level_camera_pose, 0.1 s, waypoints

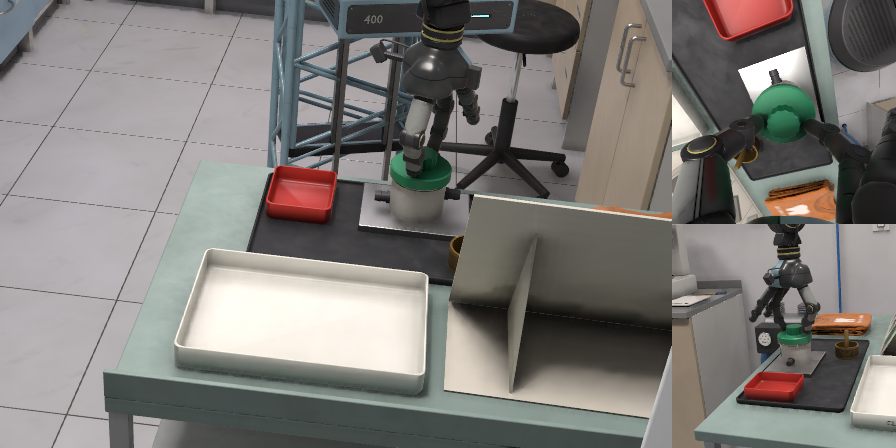R 197 798 1482, -1 100 0, 44 0 90, 53, tips 0 -40 176, 30 125 157, 0 37 178, -30 124 157. Camera 920, 4 54 84, 100 -8 0
R549700620499600500544500590053t500500500i500500500m500500500r500500500

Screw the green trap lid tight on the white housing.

R549700620499600500545501589048t500504500i500499501m500496500
